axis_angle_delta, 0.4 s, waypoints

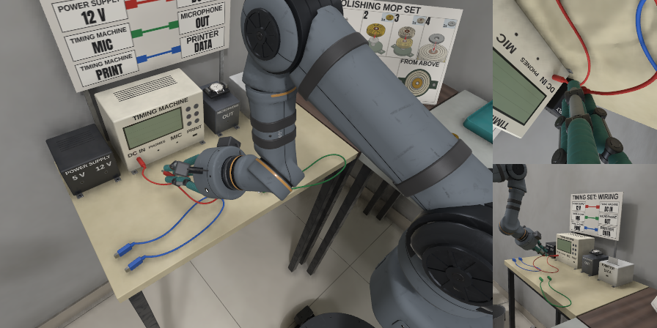R 581 259 74, 76 30 -58, -54 -20 -82, 14. Camera 138 429 633, 50 -44 -75, -59 -80 7

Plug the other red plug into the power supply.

position: 4.4 10.2 -1.4; rotation: -0.02 -0.01 -1.00 18.6; gripper: 0.0
